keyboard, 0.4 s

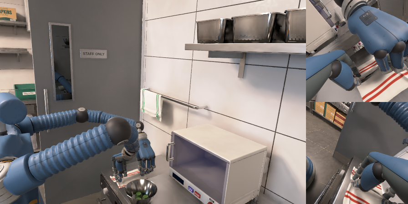R -189 816 1244, 0 100 0, -50 0 87, 0, tips 25 63 198, 37 87 200, 7 85 200, -22 81 194. L -37 815 1323, -1 100 0, -50 -1 87, 0, tips 27 -62 198, 37 -86 200, 7 -80 199, -22 -81 194. Camera 859, 1 23 97, 100 -4 0

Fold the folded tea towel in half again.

R> f4 w1 L> a1 f2 w1 z53 thumb -3 51 10 index 1 -42 6 middle 0 -35 3 ring 0 -29 0
